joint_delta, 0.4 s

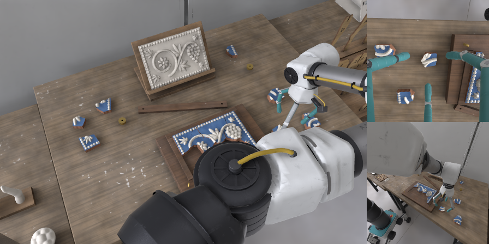R joints 81 117 -116 105 84 -56 -55, 142 -717 95, 0 0 -100, 72 69 0, 85, tips 0 -49 199, 42 24 199, -42 25 199. Torso joints 511. Base. Camera -50 -49 997, 40 -37 -84, -68 -74 0

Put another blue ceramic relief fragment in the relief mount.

R504491498433542505622501t500500500i500500500m500500500 B500500500
